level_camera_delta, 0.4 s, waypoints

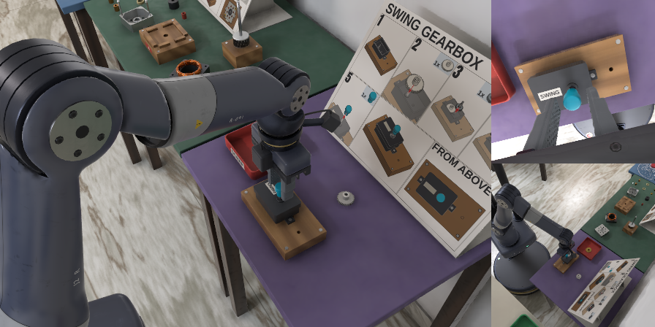R 20 643 514, 0 100 0, 49 0 -87, 34. Camera 1564, -5 75 66, 100 7 0

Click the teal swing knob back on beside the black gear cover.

R500450500500500500526
